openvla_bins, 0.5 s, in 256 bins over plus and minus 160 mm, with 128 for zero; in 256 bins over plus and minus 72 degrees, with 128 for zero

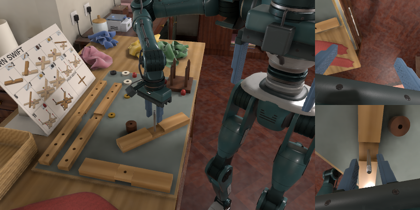R -11 37 876, 0 81 59, -74 -39 54, 36. L 185 -28 421, 0 81 59, 74 40 -54, 110. Base. Camera 645, 0 -80 -59

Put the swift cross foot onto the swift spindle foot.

113 161 69 128 165 155 168 128 128 128 128 128 128 255 128 128 128
